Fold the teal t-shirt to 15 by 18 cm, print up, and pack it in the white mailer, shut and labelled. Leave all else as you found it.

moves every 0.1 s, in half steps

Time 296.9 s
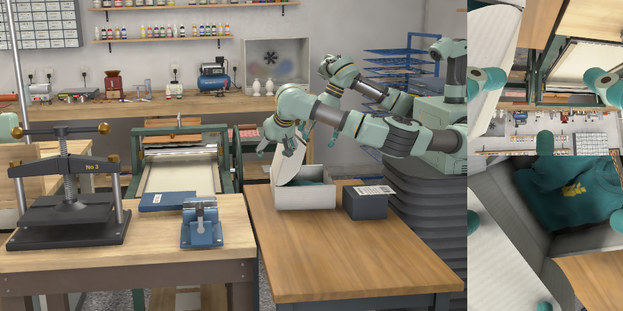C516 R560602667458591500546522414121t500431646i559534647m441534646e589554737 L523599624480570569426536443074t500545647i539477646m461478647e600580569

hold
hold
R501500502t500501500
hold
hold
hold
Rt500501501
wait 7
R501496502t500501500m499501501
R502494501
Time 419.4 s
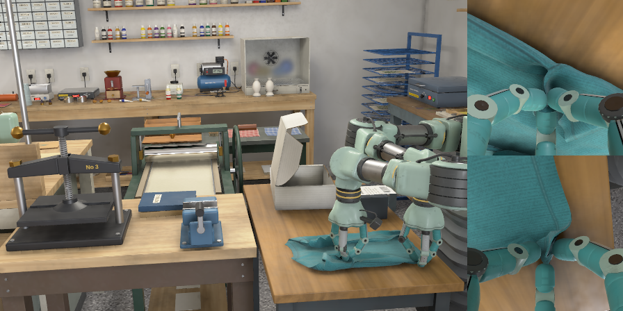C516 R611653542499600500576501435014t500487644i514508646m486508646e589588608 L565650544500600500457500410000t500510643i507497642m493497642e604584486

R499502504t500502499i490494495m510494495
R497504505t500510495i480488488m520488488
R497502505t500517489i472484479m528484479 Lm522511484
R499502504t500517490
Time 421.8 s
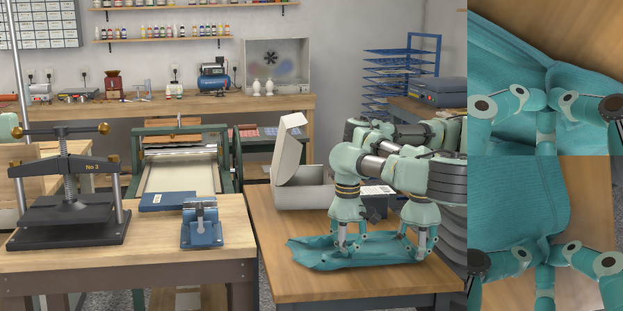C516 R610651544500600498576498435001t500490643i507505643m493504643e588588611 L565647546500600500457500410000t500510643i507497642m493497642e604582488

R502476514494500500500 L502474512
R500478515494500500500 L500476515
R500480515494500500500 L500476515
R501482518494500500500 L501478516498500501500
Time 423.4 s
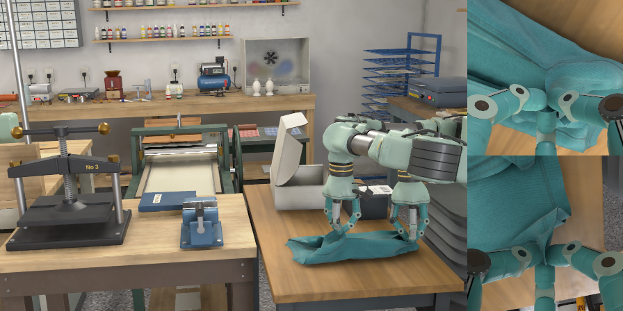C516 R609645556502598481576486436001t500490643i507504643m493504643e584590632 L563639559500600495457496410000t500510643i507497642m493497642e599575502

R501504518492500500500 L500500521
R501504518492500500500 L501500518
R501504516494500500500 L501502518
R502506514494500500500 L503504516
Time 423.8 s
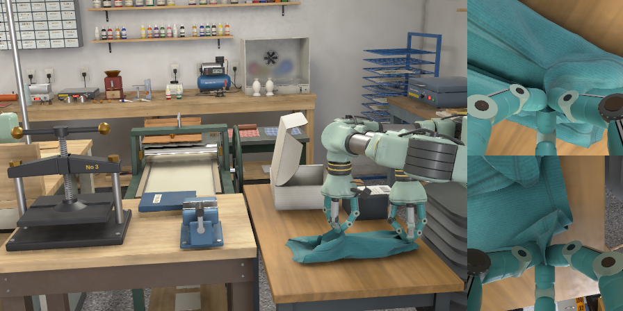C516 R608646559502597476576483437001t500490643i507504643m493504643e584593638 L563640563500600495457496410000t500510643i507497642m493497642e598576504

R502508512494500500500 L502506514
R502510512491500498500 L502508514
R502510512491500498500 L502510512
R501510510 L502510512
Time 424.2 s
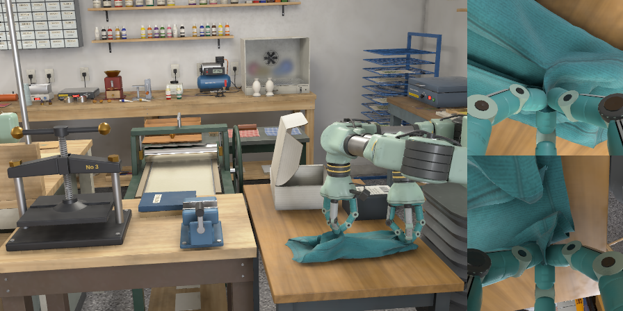C516 R608648561503596471576479438001t500490643i507504643m493504643e584596643 L563642565500600495457496410000t500510643i507497642m493497642e597577506

R502508508496500501500 L500508508
R502504506496500501500 L502506506
hold
hold
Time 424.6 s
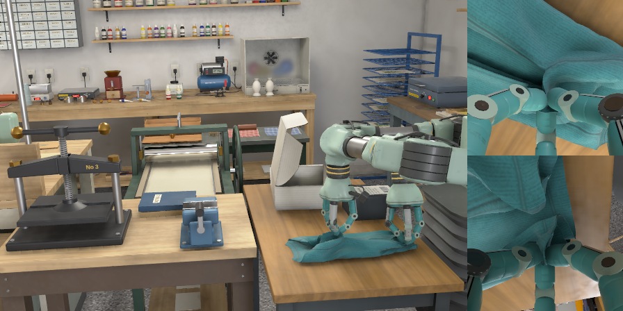C516 R608649562502595470576478438001t500490643i507504643m493504643e584598645 L563643566500600495457496410000t500510643i507497642m493497642e597578507

hold
hold
hold
R502498499
R501498498
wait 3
L502498501498500501500
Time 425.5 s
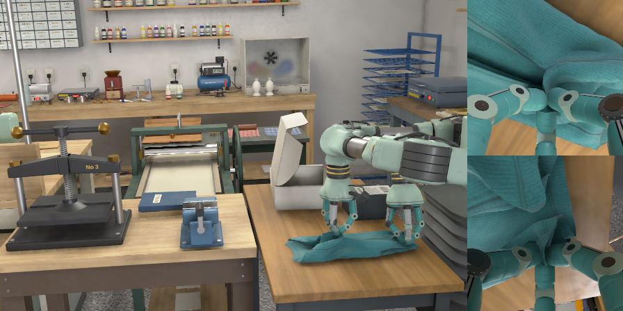C516 R608649561502595470576478438001t500490643i507504643m493504643e584599645 L563643566500600495457496410000t500510643i507497642m493497642e597578507

hold
hold
hold
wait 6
R504498501 L502500501
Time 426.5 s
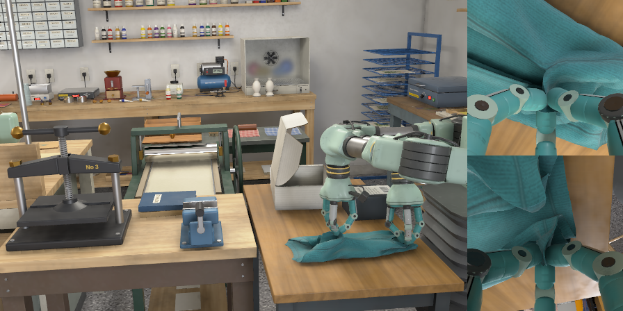C516 R608649561502595470576478438001t500490643i507504643m493504643e584599645 L563643566500600494457495410000t500510643i507497642m493497642e597578508

R504500501 L502504501
R503500503 L502508506
R504500505 L500510506
L500510508
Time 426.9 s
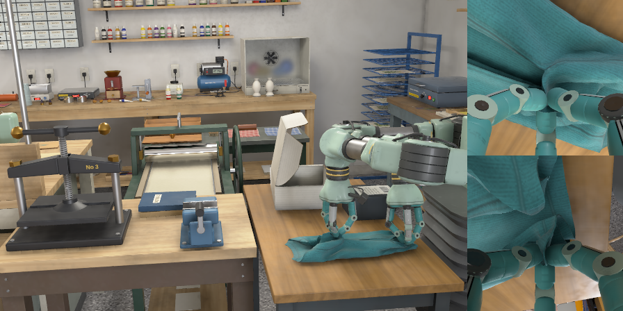C516 R608649562502595470576478438001t500490643i507504643m493504643e584599645 L563645567500600494457495410000t500510643i507497642m493497642e597579509

R504500505i478486482 L502508506i479511484
Rt500510495i485491489m516491489 Lt500489493i486507490m514507490
Rt500497501i500500499m500500499 Lt500502500i501499500m499499500
Rt500488503i512506503m489507503 Lt500512503i512492504m488492504
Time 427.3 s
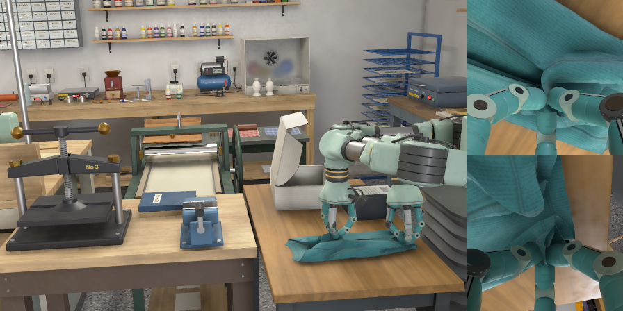C516 R609650562502595470576478438004t500488643i508505643m492504643e584599646 L563646567500600494457495410004t500512643i508496642m492497643e596580509

Rt500487504i514507504m487508504 Lt500513503i513491504m487491504
Rt500490503i512507503m488507503 Lt500510503i512492504m488492504
Ri505503501m495503501 Li505497502m495497502
Rt500499500 Lt500501500m499499500
R502496501
hold
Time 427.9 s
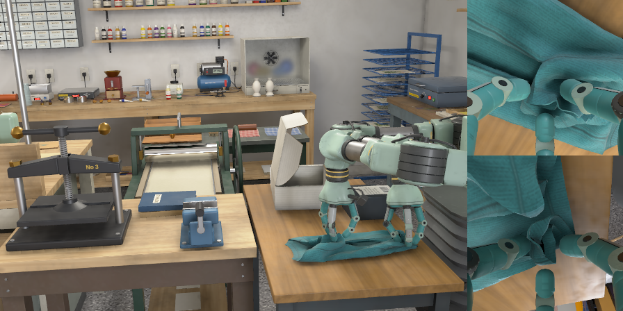C516 R609650562502595470576478438030t500477647i520512646m480512647e584599646 L563646567500600494457495410031t500523646i520488647m480488646e596580509

R502494501
R502494501 L502496499
R501492502 L502494499
R501492502
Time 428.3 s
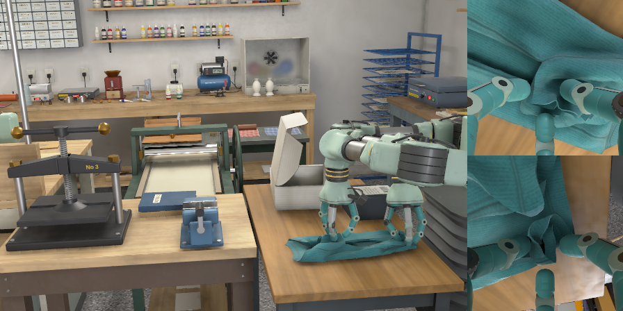C516 R609649563502595470576478438030t500477647i520512646m480512647e584599646 L563645567500600494457495410031t500523646i520488647m480488646e596580509

R501490502t500498500i502501500m498501500 L502492501t500502500i501499499m498499500
R503486503 L502488501
R504480505502502499500m499501500 L504478499502498499500i501499500
R502470508504506499500 L503466497
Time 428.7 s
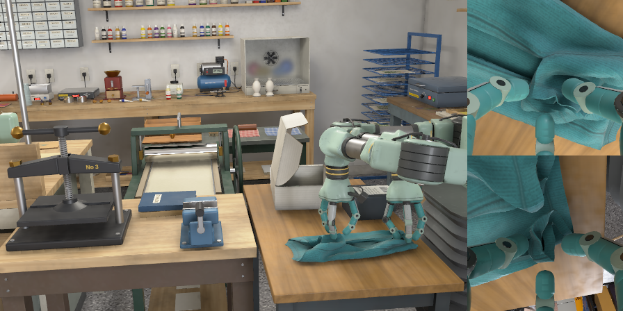C516 R609647563502595470575478438034t500475647i522513647m478513647e584597646 L563643567500600495457495410034t500525646i521487646m479487646e596579509

R501464510508508498500 L505456494504496501500
R502458514510510497500 L507450494504496501500
R503456516510510497500 L507446494504496501500
R501456516510512497500 L506450492504496501500
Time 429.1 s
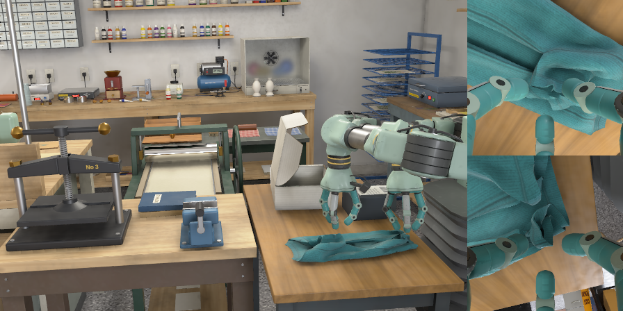C516 R608640566502597475571481432034t500475647i522513647m479513647e585591646 L563635566500600497459497409034t500525646i522487647m478487646e598574507

R499460519510512497500 L508456491504496501500
R500464521508514498500 L511464486504496501500
R501468523508514498500 L513472481504494501500
R500472527508516498500 L517476472504494501500
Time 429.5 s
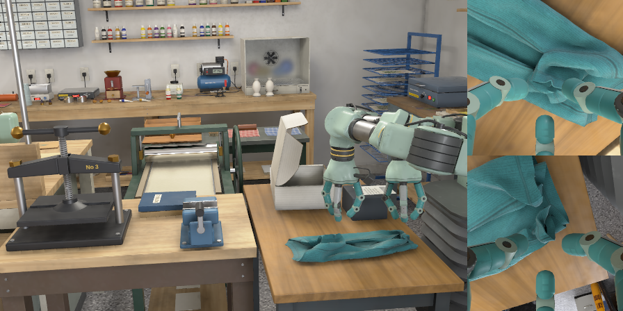C516 R608634569502598479565483426034t500475647i522513647m479513647e585586647 L565629564499600500462500407034t500525646i522487647m478487646e600571504

R499474532508516498500 L523478464504494499500
R498474534508518498500 L527478458504494499500
R498476536508518498500 L530480455504492499500
R496478537508518498500 L535484456504492501500
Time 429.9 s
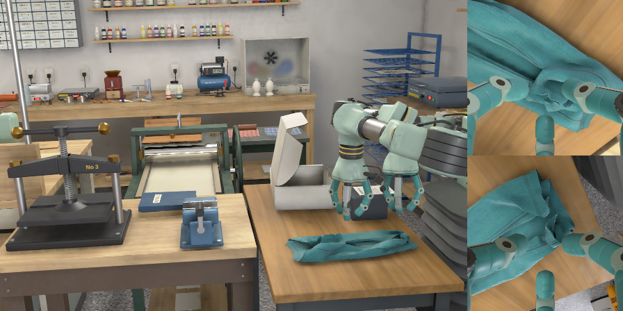C516 R607630575501599483556486419034t500475647i522513647m479513647e586582651 L569626557500600502466502406034t500525646i522487647m478487646e603570495

R498480536508516498500 L536486460504492501500
R497482532508514498500 L539488469504494501500
R498484528506514498500 L541490477504494499500
R496486522506514498500 L546492486502492499500
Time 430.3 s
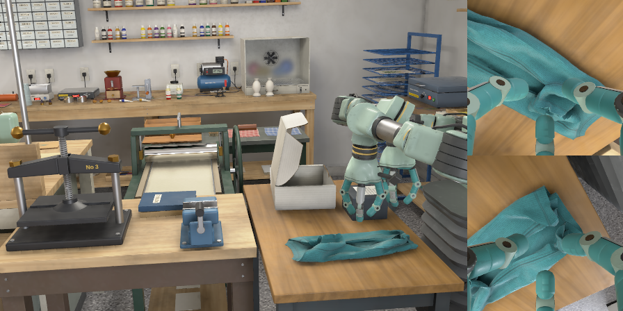C516 R606627581501599487549488414034t500475647i522513647m479513647e588579655 L576625552499600505470505405034t500525646i522487647m478487646e607570487

R498488520504512499500 L550494493502492499500
R497488518504512499500 L560494497502492499500
R497488518504512499500 L566496499501492498500
R496488516504512501500 L575496498501492498500
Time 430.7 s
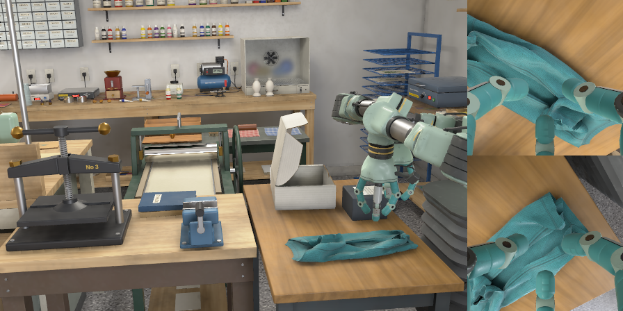C516 R605626584501599490542490410034t500475647i522513647m479513647e588578657 L585624551499600506475506403034t500525646i522487647m478487646e610571482

R496490516504510501500 L579496499501492498500
R496492514502510499500 L579496499502492499500
R496492514502510499500 L575496498502492499500
R497492511502508499500 L567498501502492499500
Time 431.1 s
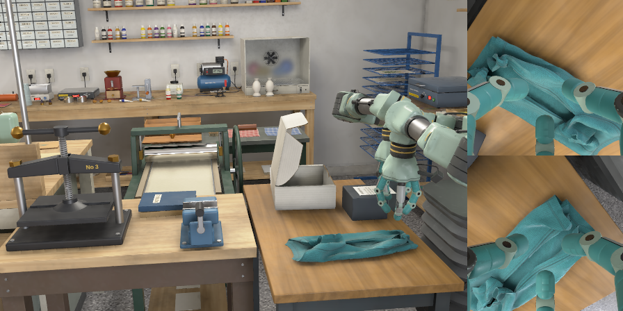C516 R604625586501600491537492407034t500475647i522513647m479513647e589576659 L598624551499600507479507402034t500525646i522487647m478487646e612571479

R499492511502506499500 L558498499
R500494506502504499500 L546498501499496498500
R499496504500504500500 L534496500
L519498501499498498500
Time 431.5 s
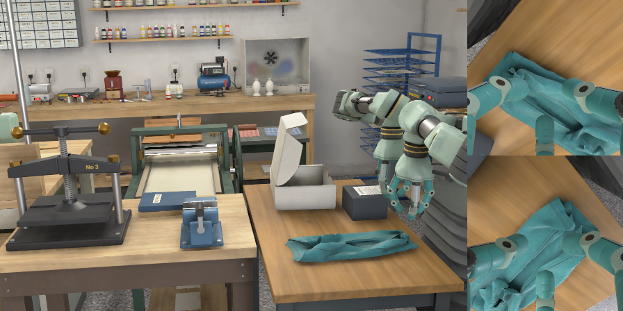C516 R603624587501600492534492406034t500475647i522513647m479513647e590576660 L606624551499600507482507402034t500525646i522487647m478487646e612572478

L509498502
R502498501
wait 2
R504500501t500501500i499500500m501499500 L503500503i499501500
R506504500500502500500t500504499i495497498m505497498 L506504505500498500500t500496499i494504498m505503498
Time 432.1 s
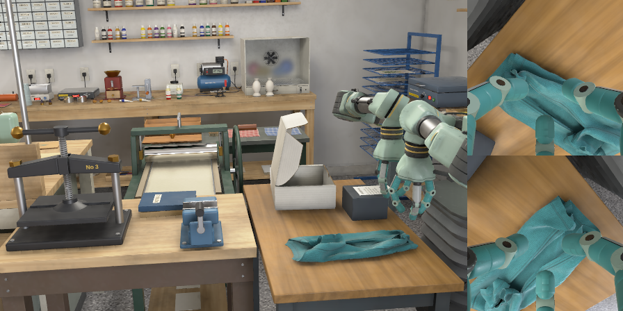C516 R604624587501600492534492406034t500475647i522513647m479513647e590576660 L606624551500600507482507402034t500525646i521487647m478487646e612572478

R508510500500504500500t500501500i499500500m500499500 L507510508500496500500t500499500i500501500m500501500
R510516499502508499500 L510516512500494500500t500495498i494504497m506504497
R512522498502508499500i502501501m498501501 L512522517502492499500t500501501i502499501m499499501
R516528497500510500500 L514528519502490499500
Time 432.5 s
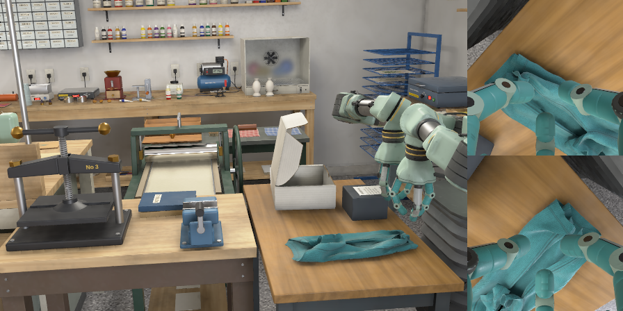C516 R605627587501600492530493405031t500476646i520512646m479511646e589578659 L607627553500600507486507401025t500522645i517490645m482490645e610574479

R518530497499510498500 L515530523502490499500m497498502
R518534497499510498500 L515532523500490500500
R516534497499510498500 L517536522500490500500i501499500
R516536497500510500500 L515536523500490500500
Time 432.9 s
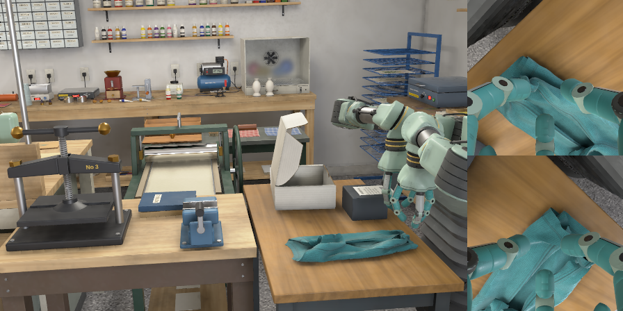C516 R607633587501600492525492403032t500476646i521512647m479512647e588583658 L609633557499600508492508401031t500524647i520488647m480488647e607578483

R515536495500510500500 L515536521502490499500
R513534496500508500500 L512534519502492499500
R511532497500506500500 L510532514502494499500
R510528497500504500500 L507528510
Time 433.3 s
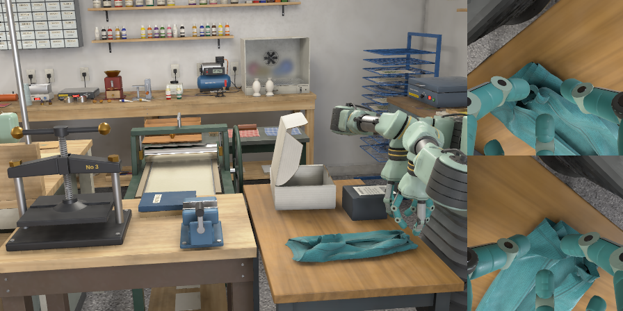C516 R609639586501600492520492402032t500476646i521512647m479512647e587587656 L611639560499600509497509400032t500524647i521488647m480488647e604583486

R506526498 L506526507
R503524497 L504524505
R501524498 L503524503
R501524498 L501524504
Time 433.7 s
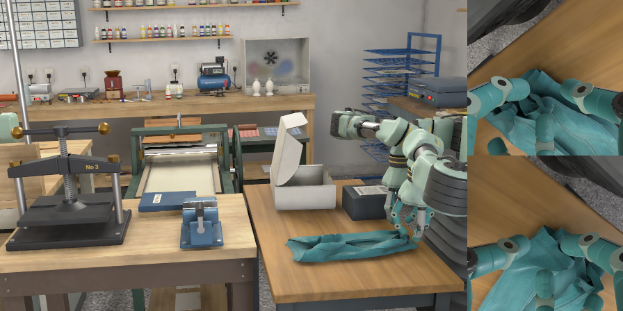C516 R610644585501600492519492402032t500476646i521512647m479512647e586591655 L612644561499600509497509400032t500524647i521488647m480488647e603587487

R504524499 L503524503
R502522499 L503522503
R502520499 L503520503
R502516499 L501516502
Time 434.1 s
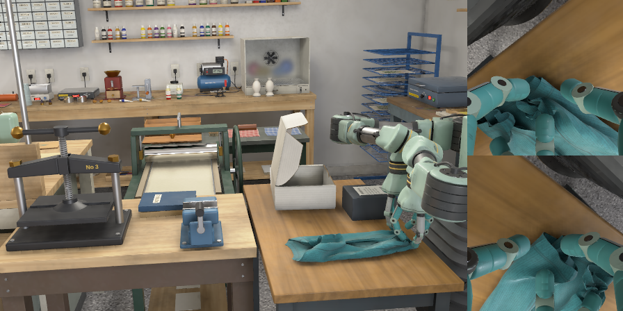C516 R610648585501600492519492402032t500476646i521512647m479512647e586594655 L612648561499600509497509400032t500524647i521488647m480488647e603590487

R502512499 L501512502
R502508499 L500508500
hold
hold
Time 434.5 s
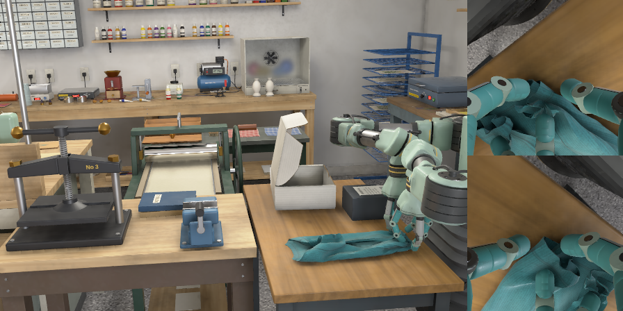C516 R610650585501600492519492402032t500476646i521512647m479512647e586596655 L611650561499600509497509400032t500524647i521488647m480488647e602591487

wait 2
Rt500499500 Lt500501500m499499500
R502500499 L502500501
R502502499 L502502501m498499500
R502504499
R502504501 L502502501
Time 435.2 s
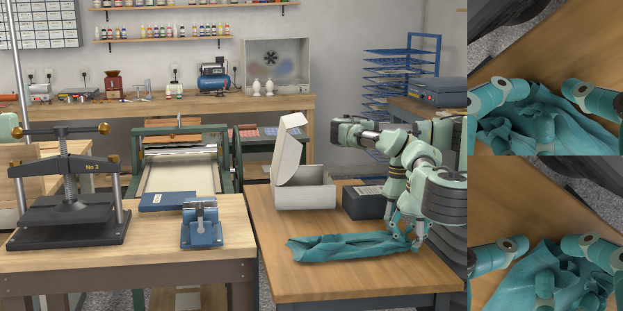C516 R610651585501600492519492402032t500475647i521512647m479512647e586596655 L612651561499600509497509400033t500525647i521488647m478487646e602592487

R502504501
R502504501 L502502501
R502504499
R502504499
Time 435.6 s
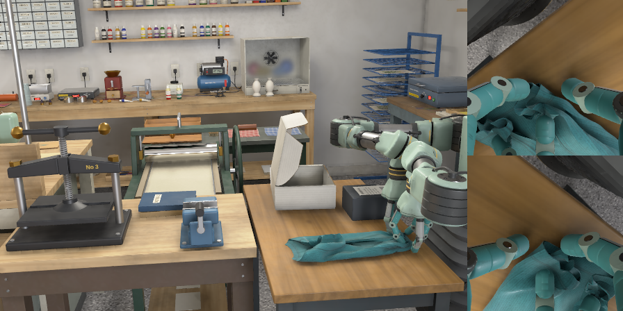C516 R610652585501600492519492402032t500475647i521512647m479512647e586597655 L612651561499600509497509400033t500525647i521488647m478488646e602592487

R502504499 L502500501m499500501
R502504499 L501502502t500498500i499501500m501501501
R500506500t500505499i494497498m506497498 Lt500494498i494503498m505503498
R500504500t500510496i487493494m513493494 Lt500496500i497501500m502501500
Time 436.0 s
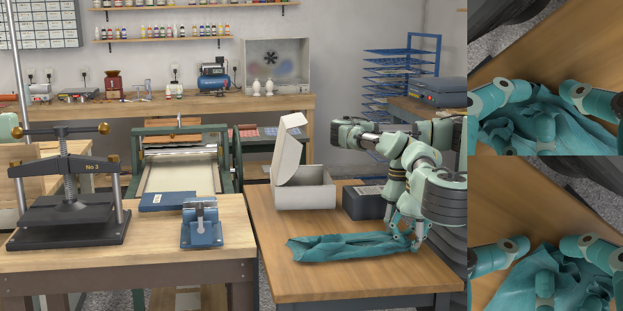C516 R610653585500600492519492402026t500478646i518511646m482510645e586597655 L611651562499600509497509400027t500521646i518490646m481490645e602592487

Rt500517493i479488489m521488489 L500500500t500495498i494503498m506503498
R502500499t500521489i475485483m525485483 L500500500t500488495i486509493m516508493
R502498499t500514493i483490489m517490489 L502502499t500498500i498501500m502500500
R502500499t500507498i489495495m511495495 Lt500505502i505497503m495497503
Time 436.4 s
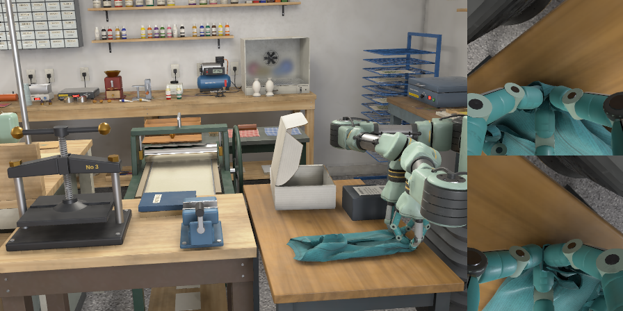C516 R610653585501600492519492402002t500489641i508503641m492503641e586598655 L611652562499600509497509400012t500515644i511493644m488493643e602592487

R502502499t500502500i495499499m506498499 Li509494504m491495505
Rt500500501i498500500m503500500 Li505497502m492496504
R500502500t500499501i499501501m501501501 L501502502t500501501m492496504
Rt500498502i501502502m499502502 Lm492496504
Rt500498502i501502502m498503502 Lm492496504
R502504499t500497502i501502502 Li499501500m495498503
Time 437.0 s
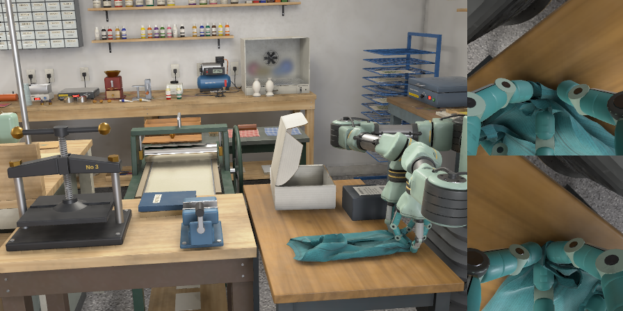C516 R610653584501600492519492402005t500488644i510505644m492503643e586598655 L611652562499600509497509400024t500521647i518489647m484491646e602592487

R500504500t500496502i502502501m496504503 Lt500495498i494504497m503502499
Ri503502501m495504503 L498500501t500496500i497502500m501501501
R500502500t500495503i504503502m494504504 Lt500495498i494503497m504502498
R500502500i504503502m494504504 L500500500t500488494i485509491m514508492
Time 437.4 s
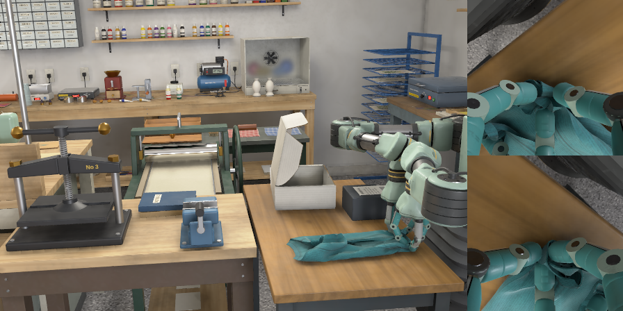C516 R609653584501600492519492402008t500488644i511506645m491505643e586598655 L611652562499600509497509400016t500516646i514492646m487492645e602592487

Rt500494503i504503502m493505504 L500502500t500498499i498501499m501501500
Rt500494503i504502502m492505504 Lt500496499i495503498m505503498
Rt500493503m491505505 Lt500492496i489506494m511506494
Rt500493503m491505505 L502502501t500490495i487507492m512507493
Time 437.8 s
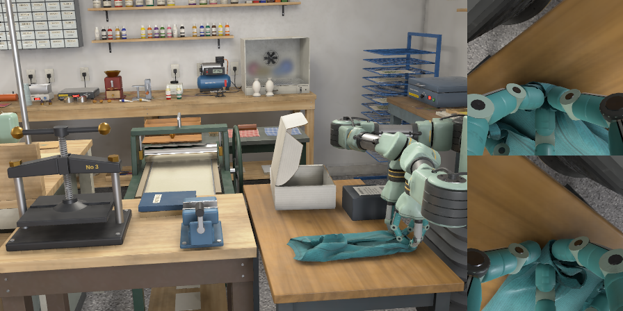C516 R609653584501600492519492402012t500486645i514508646m489507644e586598655 L611652562499600509497509400004t500511643i508496643m492495642e602593487

R501504502t500492503i503502502m491505505 Lt500493497i490505495m509505495
R501504502m490505505 Lt500496499i494502498m506503498
R501504502t500493503i503501501 Lt500498499i497501499m504502499
R501504502t500493503m489505504 L502502499t500499500i499500500m502501500
R501504502 Lt500500501i500499501m500500501
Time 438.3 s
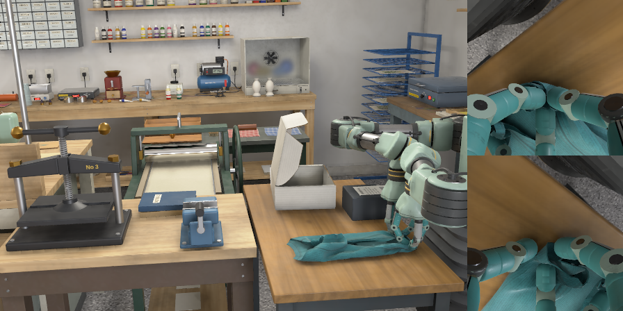C516 R609653584500600492519492402018t500483647i516509647m487508646e586597655 L611652562499600509497509400004t500511644i509496643m491495643e602593488

R501504502t500497501i499499500m495502502 Lt500499500i499500500m501500500
R501504502t500505498i492496496m506496497 Lt500495498i493503497m506503498
R498504501t500511495i484491492m514491493 L500502500t500491495i488506493m511506494
R498502501t500518491i478487486m522487486 Lt500484491i480511486m519511487
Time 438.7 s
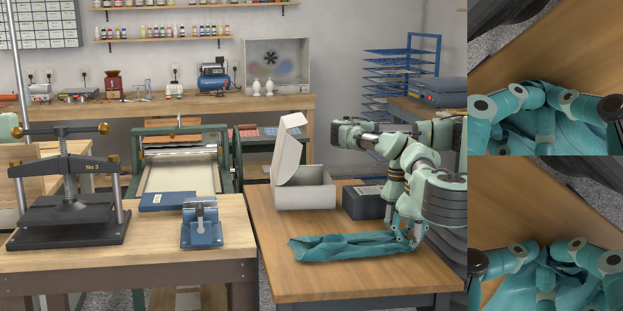C516 R609653584501600492519492402006t500488645i509505644m491506644e586597655 L611652562499600509497509400003t500510644i508496644m492495643e602593487

Rt500521487i475486480m525485480 L500502500t500480488i476513481m524514482
R502500499i476487481 Lt500481488i476512481
hold
R502502499 L501502502
R501502502 Lt500481488
hold
R501502502
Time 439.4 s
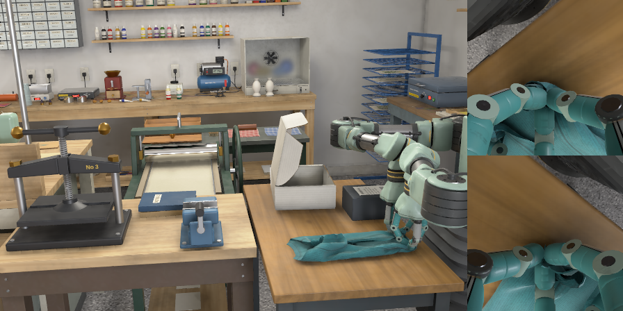C516 R609653584501600492519492402001t500490644i508503643m493504643e586598655 L610652562499600509497509400001t500509644i507498643m493495643e602593488

hold
R502504499
hold
Rm524487482
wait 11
R500498500 L500498500
R496490501 L498492501
R492478500 L492480500
